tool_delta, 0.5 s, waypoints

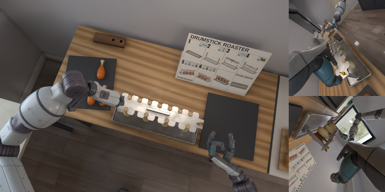R 355 987 95, 10 -25 96, -100 0 10, 36, tips 22 19 153, 22 97 155, 9 55 92. L -142 988 269, 8 97 23, -96 1 28, 28, tips 21 -25 153, 22 -91 155, 9 -54 93. Base. Camera 1216, 0 96 28, 100 0 0

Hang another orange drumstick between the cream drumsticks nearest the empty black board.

R500500500500500500501t500500500i500500500m500500500 L505608537495516488503t500502500i499498500m500500499 B500500500
